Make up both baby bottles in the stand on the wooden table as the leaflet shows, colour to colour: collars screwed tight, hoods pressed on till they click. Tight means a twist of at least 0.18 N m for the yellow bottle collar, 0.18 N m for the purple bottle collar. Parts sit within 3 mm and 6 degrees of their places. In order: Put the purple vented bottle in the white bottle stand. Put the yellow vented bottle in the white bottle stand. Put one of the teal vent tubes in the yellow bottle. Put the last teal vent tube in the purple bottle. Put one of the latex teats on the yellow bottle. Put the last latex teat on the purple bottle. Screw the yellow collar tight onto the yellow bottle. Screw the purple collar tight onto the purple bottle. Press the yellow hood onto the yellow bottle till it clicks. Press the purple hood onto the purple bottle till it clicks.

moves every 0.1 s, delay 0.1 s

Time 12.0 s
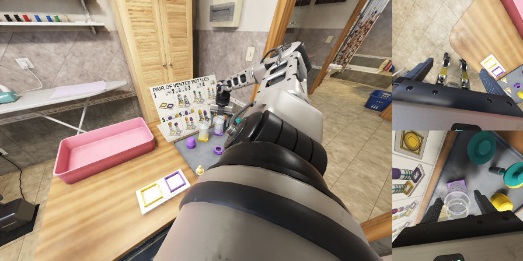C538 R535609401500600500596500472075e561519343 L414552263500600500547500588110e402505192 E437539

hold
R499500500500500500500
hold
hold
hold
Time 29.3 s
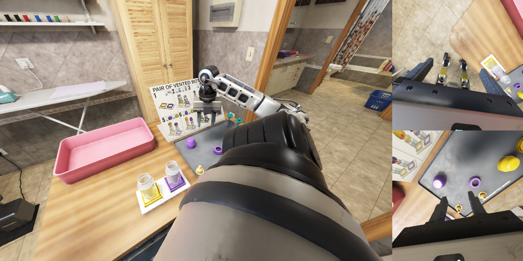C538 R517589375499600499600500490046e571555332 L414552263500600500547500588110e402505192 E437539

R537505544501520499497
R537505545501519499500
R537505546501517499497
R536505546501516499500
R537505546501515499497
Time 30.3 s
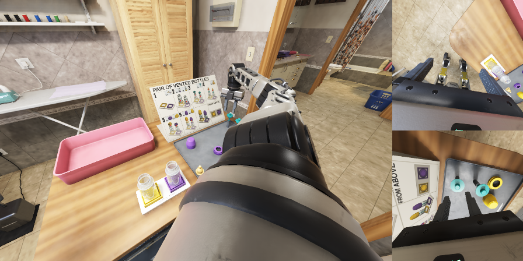C538 R552596415499600499582500443037e560540344 L414553263500600500547500588110e402505192 E437539

R505502507
hold
hold
R501501501
R501506500
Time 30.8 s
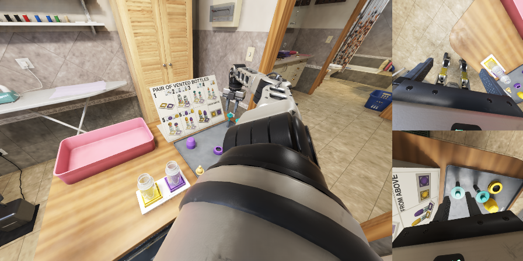C538 R554596417500600500582500443037e558539345 L414553263500600500547500588110e402505192 E437539

R500511500
R499513500
R499512500
R500507500
hold
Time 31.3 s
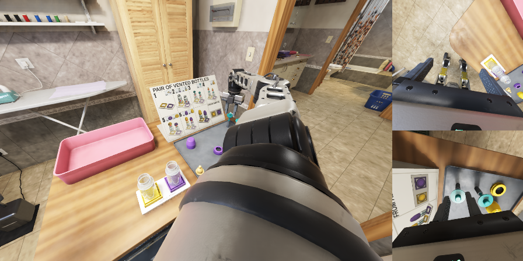C538 R554602416500600500582499443037e558539345 L414553263500600500547500588110e402505192 E437539

hold
hold
R500500500500501500463
hold
hold
hold
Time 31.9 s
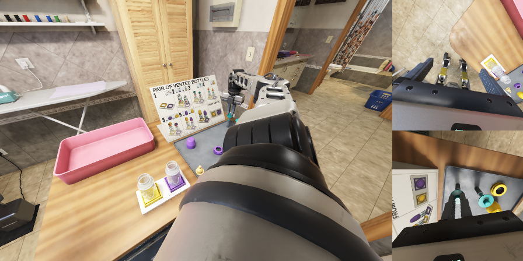C538 R554602416500600500581500442012e558539345 L414553263500600500547500588110e402505192 E437539

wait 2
R500487500
R499473501
R500462500500499500500
R499457499500498500500
R495452493500497500500
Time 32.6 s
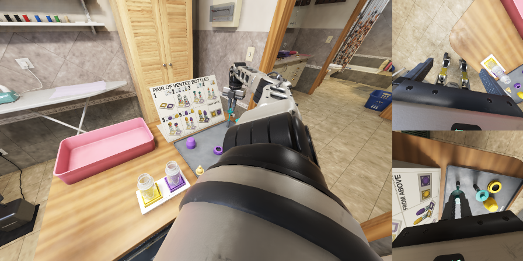C538 R553590417500600500582500443012e558538345 L414553263500600500547500588110e402505192 E437539

R490451486500495500500
R486461480500495499500
R482473478499495499500
R481481477499496500500e509505494
R480485476499495500500e514498491
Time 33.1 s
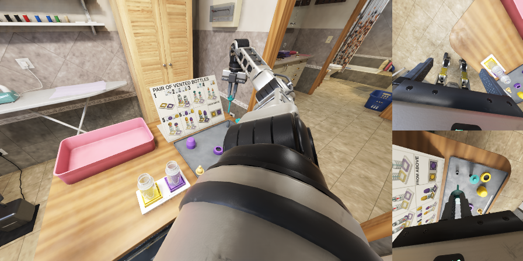C538 R546569408500600501586500450012e562541342 L414553263500600500547500588110e402505192 E437539

R479490474499495500500e516495490
R478492473499495500500e514493492
R474494470499494501500e513494492
R468495463499492501500e512496492
R464497457499491501500e509500493
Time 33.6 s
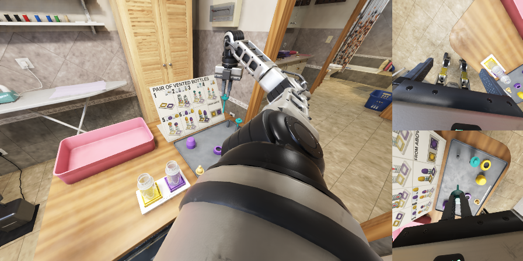C538 R534564394500600501591500458012e569538337 L414552263500600500547500588110e402505192 E437539

R463499456499490500500e505500496
R462500456499489500500
R462503455498489500500
R461503454498490501500e491505506
R460503454499490501500e487504509
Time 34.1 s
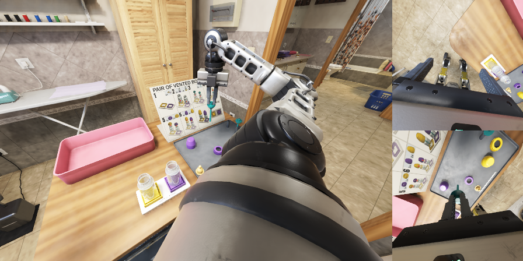C538 R514563372501600501597499476012e569539338 L414552263500600500547500588110e402505192 E437539

R460503455499489501500e484500511
R461503455499489500500e481494513
R462502455499490500500e479488514
R461502454499490500500
R461503453498490500500
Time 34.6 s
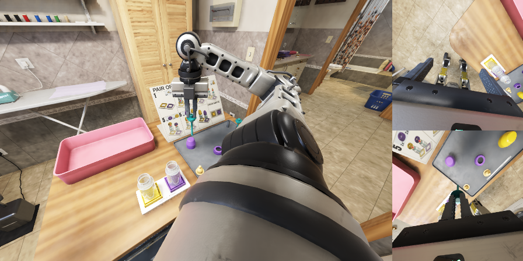C538 R493564349501600501600499494012e558534345 L414552263500600500547500588110e402505192 E437539

R462503453498491501500
R463503453498492501500
R463503454499492500500e457459508
R463503454499493500500
R463502454499494500500
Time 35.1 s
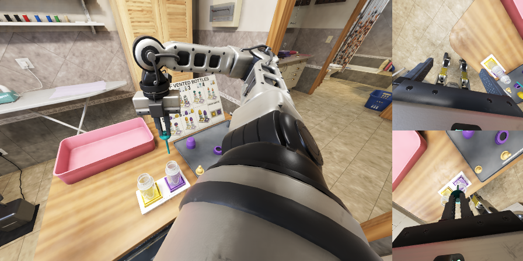C538 R473565326501600501600499510012e537514350 L414552263500600500547500588110e402505192 E437539

R468504459498495500500
R476507469498496500500e463476493
R486507481e478484493
R494505491
hold
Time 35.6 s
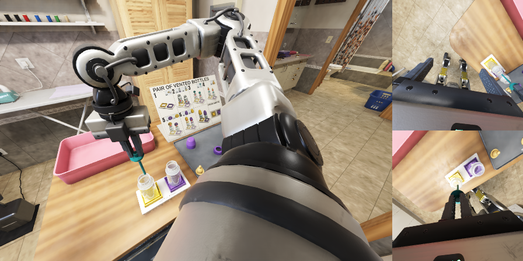C538 R460567310501600500599499517012e520503348 L414552263500600500547500588110e402505192 E437539

R500501499500500500500
hold
hold
hold
R500512500
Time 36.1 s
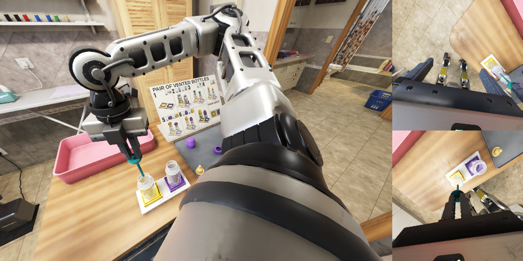C538 R459568309500600500599500517012e519502348 L414552263500600500547500588110e402505192 E437539

R500524499e494502501
R500533499e491501500
R500537500e489499498
R500536500e488499498
R500531500500500501500e488502499
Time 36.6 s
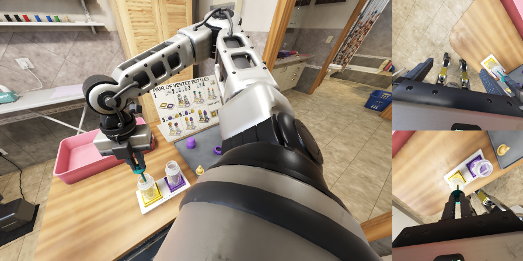C538 R459583309501600500599499517012e514503348 L414552263500600500547500588110e402505192 E437539

R500523500
R500516500
R500508499
hold
R500501500
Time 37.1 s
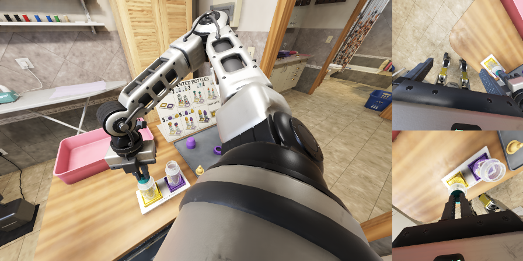C538 R459592309500600500599500517012e511505348 L414552263500600500547500588110e402505192 E437539

hold
R500501500500500500523
hold
hold
hold
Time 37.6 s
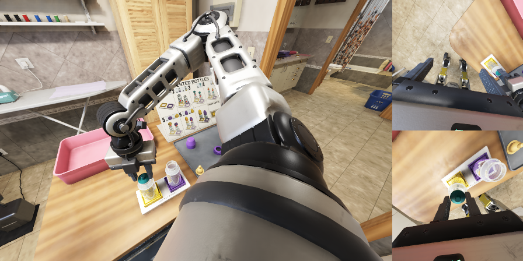C538 R459592309500600500599500517035e511505348 L414552263500600500547500588110e402505192 E437539

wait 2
R499489500
R501479501500501500500
R509480508500502500500
R519488519500504500500
R529496529500506500500
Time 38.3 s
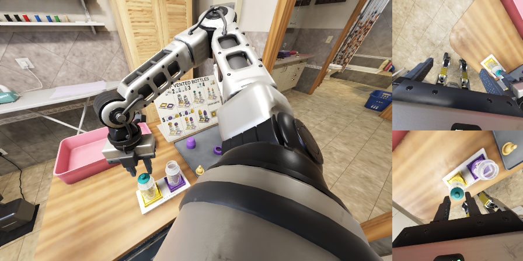C538 R462585312500600500599500515035e520504349 L414552263500600500547500588110e402505192 E437539

R536501535500507499500e562534509
R539504537500508499500
R540504538500509500500
R540504538501510500500
R540505537501510499500e548580476
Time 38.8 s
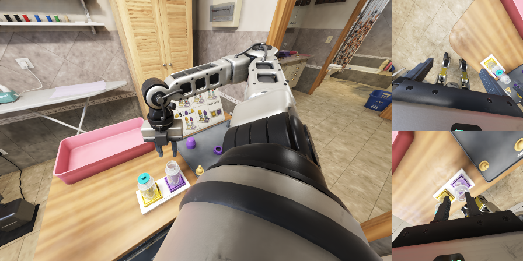C538 R481586330499600499600501500035e555533347 L414552263500600500547500588110e402505192 E437539

R540506537501511499500e536565470
R541506537501512499500e531541469
R541505538501512498500e529520473
R539504539501512498500e523511477
R539504539501512499500e518512479
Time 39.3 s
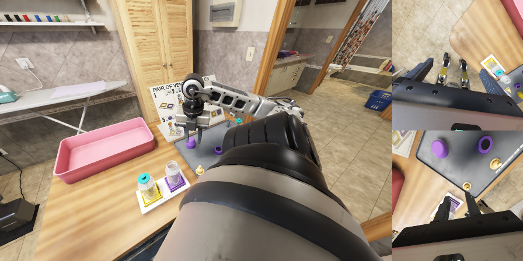C538 R503588349499600499598500480035e571555331 L414552263500600500547500588110e402505192 E437539

R541504539501512499500e514511481
R542504539501512499500
R541503539501513499500
R540503539501512499500
R539503539501511499500
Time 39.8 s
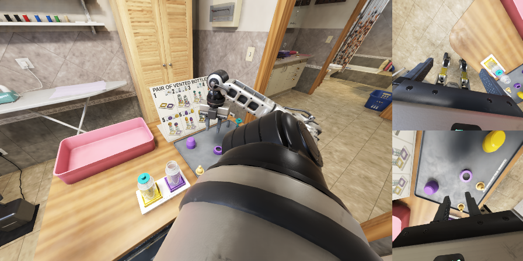C538 R524591368500600499591500459035e576559324 L414552263500600500547500588110e402505192 E437539

R539503538501511499500
R540503537501511499504
R540503537501510499500
R540502537501509500500
R539503538501508500497
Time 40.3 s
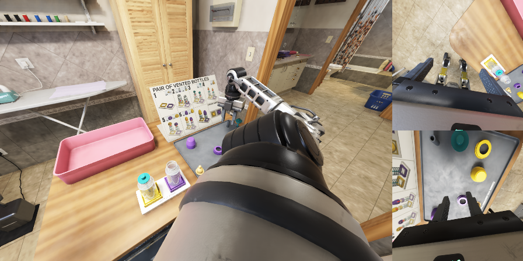C538 R546593387500600499582500442039e576557325 L414552263500600500547500588110e402505192 E437539

R537504537501507499500
R530505530501506499500
R521506521501504499500
R511505512
R505503506
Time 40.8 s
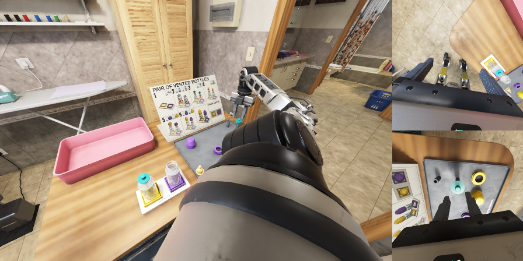C538 R561596401499600499575500434036e573552331 L414552263500600500547500588110e402505192 E437539

hold
hold
hold
R501506500
R502512499
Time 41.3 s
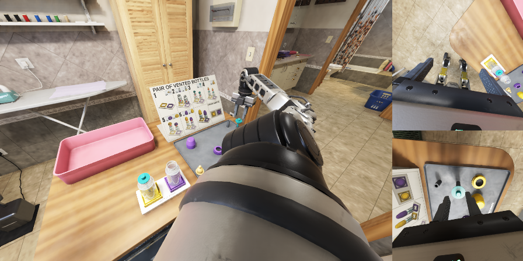C538 R562597402500600500575500434036e573552331 L414552263500600500547500588110e402505192 E437539

R502513499
R501511499
R501507500
hold
hold
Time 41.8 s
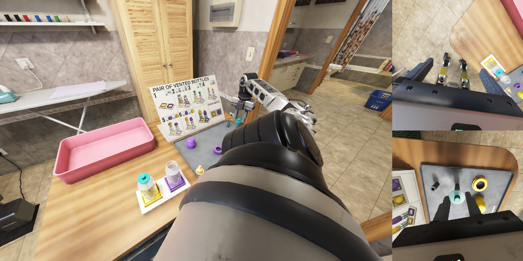C538 R563602401500600500575500434036e573553330 L414552263500600500547500588110e402505192 E437539

hold
R500499500500500500464
hold
R500500500
hold
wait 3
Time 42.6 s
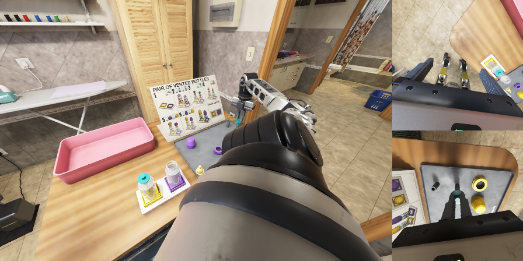C538 R563602401500600500575500434012e573553330 L414552263500600500547500588110e402505192 E437539

hold
R500489500
R500476500
R500465500
R499460499
R494455497500499500500
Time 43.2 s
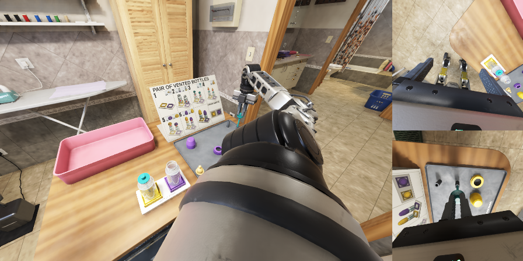C538 R563588401500600500575500434012e573550332 L414552263500600500547500588110e402505192 E437539

R487454492
R476460485500498499500
R466469478e505489498
R460480474499498500500e508486496
R457488473499497501500e506489497
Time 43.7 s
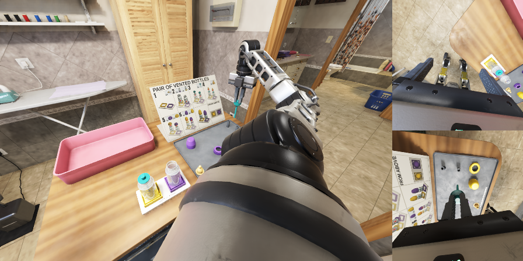C538 R549570393501600501577499436012e574544332 L414552263500600500547500588110e402505192 E437539

R455493473e501493501
R454496472499498501500e498495503
R454497470499497500500
R455497469499497500500
R456497467499497501500
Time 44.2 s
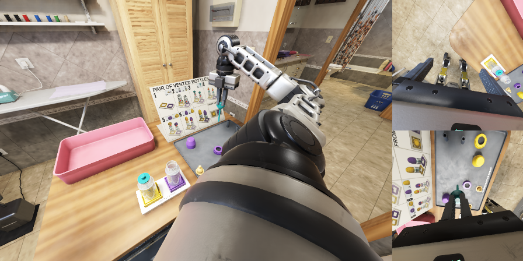C538 R525566378501600500580499440012e573541334 L414552263500600500547500588110e402505192 E437539

R457498465499497501500
R458498464499497501500e485498512
R459497463499498501500e483498513
R460496462500498501500e480495514
R462496460500497501500
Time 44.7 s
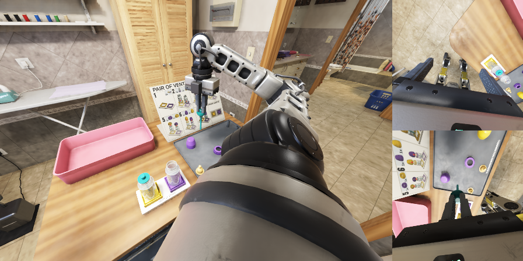C538 R503565359501600501583500444012e565540340 L414552263500600500547500588110e402505192 E437539

R465496458499497501500
R467497456
R470497454499498500500
R473498452499498500500
R477500451499498501500
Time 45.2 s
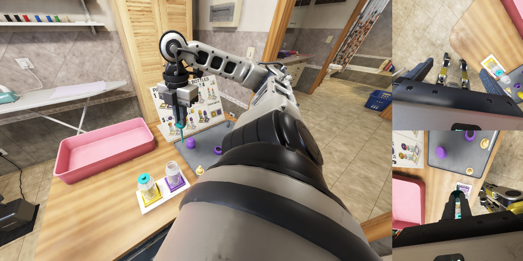C538 R486563336501600501585500448012e553529348 L414553263500600500547500588110e402505192 E437539

R481503454
R488509467498499501500
R494514482
R498513492499500500500
R499507497
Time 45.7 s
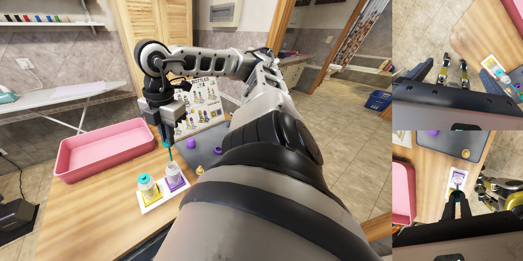C538 R480567322500600500586500449012e545523350 L414553263500600500547500588110e401505192 E437539

hold
hold
hold
R499512500
R499524500
R499533501e503504500
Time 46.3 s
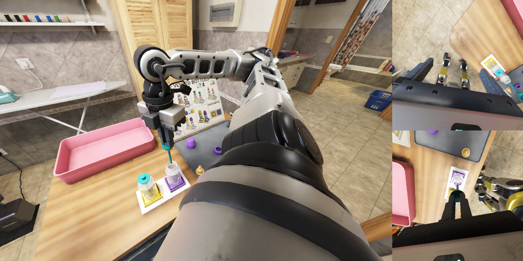C538 R479571322500600500586500449012e545524350 L414553263500600500547500588110e402505192 E437539

R499537501e502501500
R500537501e500501500
R501533500e500501501
R501525500e499501501
R501517499e498499501
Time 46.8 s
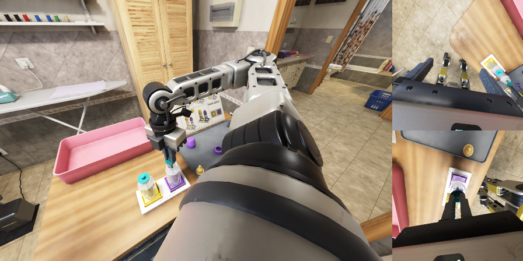C538 R480589322500600500586500449012e545524350 L414552263500600500547500588110e402505192 E437539

R500508499
hold
hold
R500503500499500500523
hold
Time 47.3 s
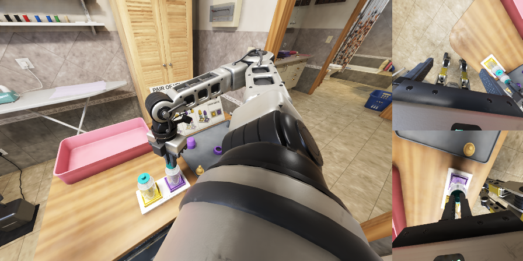C538 R480592322500600500586500449013e544523350 L414552263500600500547500588110e402505192 E437539

hold
hold
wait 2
R501489500500506500500
R503479500500514500505
R509482504500527500500
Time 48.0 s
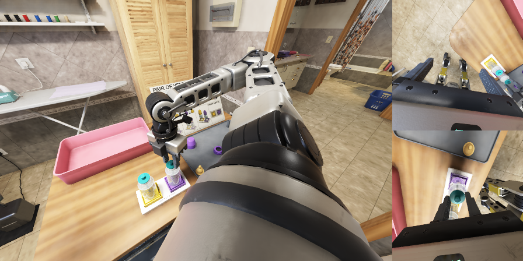C538 R480590322500600500583500444035e546524350 L414552263500600500547500588110e402505192 E437539

R516494509500539500500
R518502511500545500500
R517506511500546500500
R516507509500547499500
R516507508500547499505
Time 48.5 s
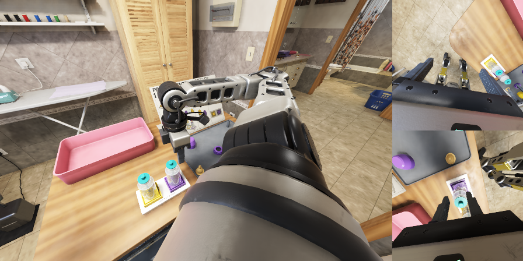C538 R488588326499600499523500403040e559539344 L414552263500600500547500588110e402505192 E437539

R515506508501547499500e517520488
R514506508501547500500e516516487
R513507508500547500500e515517486
R513507508500547500500
R513508507500547499500
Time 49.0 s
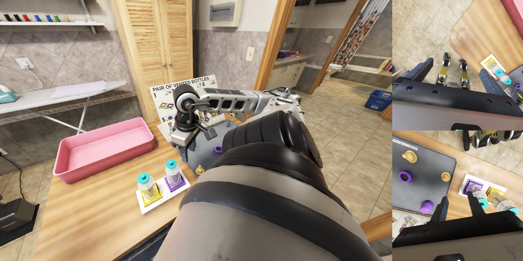C538 R496591330500600500440499420045e567550337 L414552263500600500547500588110e402505192 E437539

R512510507500547499504
R511512506500547500500
R510513506500547500500
R509515505500547500500e509511486
R509517504501547499500
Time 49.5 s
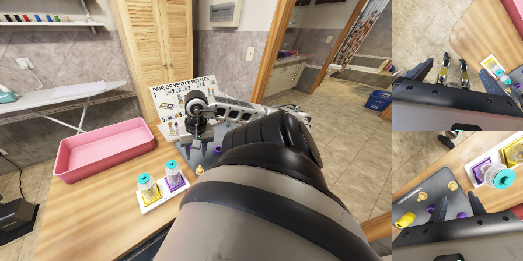C538 R502597334500600499400500494049e573558328 L414552263500600500547500588110e402505192 E437539

R508520504500547499500
R506522504500546500500
R504522502500540500500
R502520500500531500500
R500514500501517500500
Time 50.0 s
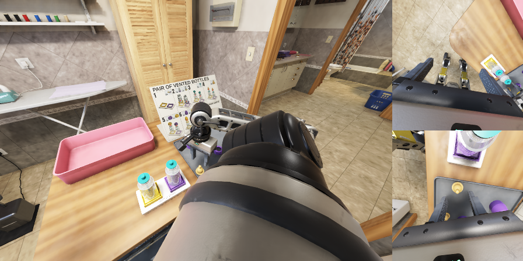C538 R505609335500600500427500568049e575565321 L414552263500600500547500588110e402505192 E437539

R500507501
R500502501500500500500
hold
hold
R500512500
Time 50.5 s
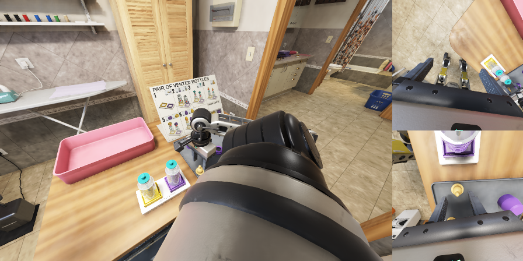C538 R505611335500600500433500575049e575566320 L414552263500600500547500588110e402505192 E437539

R500524499
R501528499e502500497
R500524499
R500514500
hold
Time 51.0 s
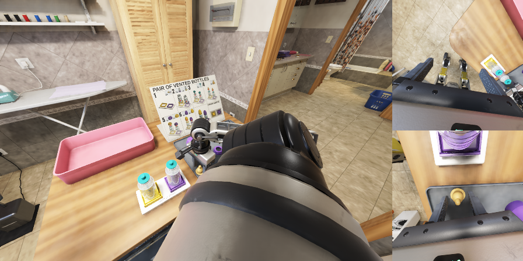C538 R505623335500600500433500574049e575567319 L414552263500600500547500588110e402505192 E437539

R500500500
hold
R500500499500500500465
hold
R500500500
hold
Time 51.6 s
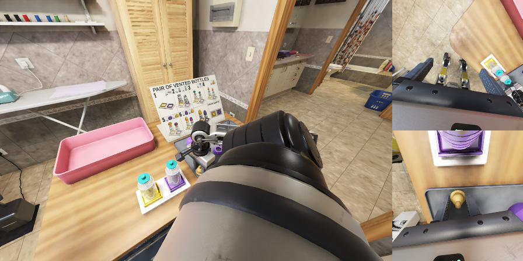C538 R505623335500600500433500574025e576567319 L414552263500600500547500588110e402505192 E437539

hold
hold
R500487500500499500500
R500474501500495500500
R500464501500479500500
R500459501500464500500
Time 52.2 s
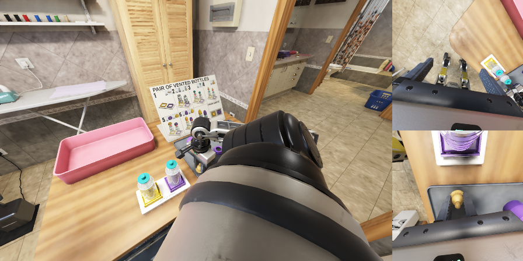C538 R505616335500600500428500570025e576564321 L414552263500600500547500588110e402505192 E437539

R499459500500456500500
R498463500500455500500
R497468500500455499500
R496470500500455499500
R494472500500455500500
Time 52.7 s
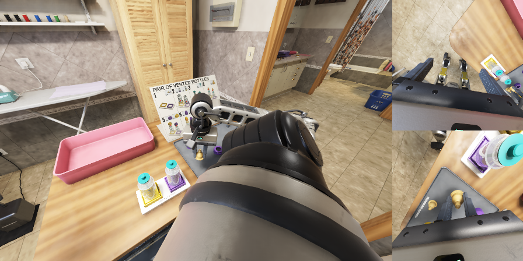C538 R504596335500600500400500497025e573557328 L414552263500600500547500588110e402505192 E437539

R492474500499455500500
R489476500499455500500e488482518
R486480501500455500500
R480488500500455500500
R476496499500455500500
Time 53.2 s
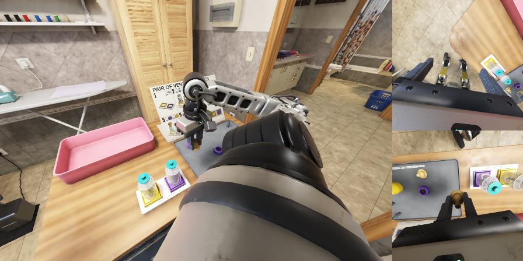C538 R499583336500600500436500424025e566548338 L414552263500600500547500588110e402505192 E437539

R475500496500455500500
R476501491500455501500
R477500488499455501500
R478500487499455500500
R479500485500455500500
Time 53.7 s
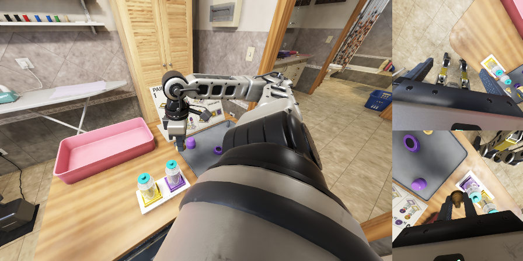C538 R486583332501600500514500401025e554532347 L414552263500600500547500588110e402505192 E437539

R480500483500455501500e475475509
R480500482499455501500
R478500482499455500500
R477499481500455500500
R477500478500455500500
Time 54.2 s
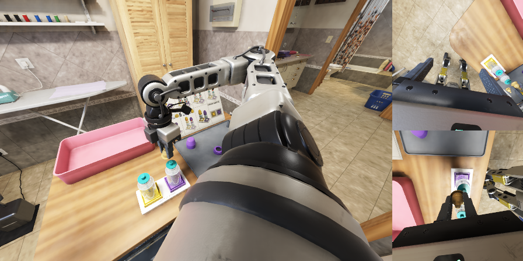C538 R474583323501600500583500444025e537517351 L414552263500600500547500588110e402505192 E437539

R475501475499455501500e459472497
R474502473499457501500e456471493
R477504476499466500500e459474490
R482505482500477500500
R490505491500488501500
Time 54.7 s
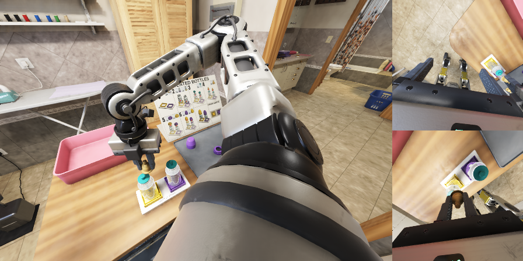C538 R461584311501600500599499514025e515503348 L414552263500600500547500588110e402505192 E437539

R496503497
hold
hold
hold
R499507501
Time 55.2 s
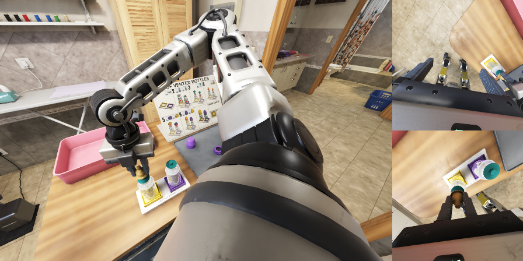C538 R459585309500600500598500520025e514503348 L414552263500600500547500588110e402505192 E437539

R499513502e493500499
R500515502e493497498
R501512501e494496497
R501510501
hold
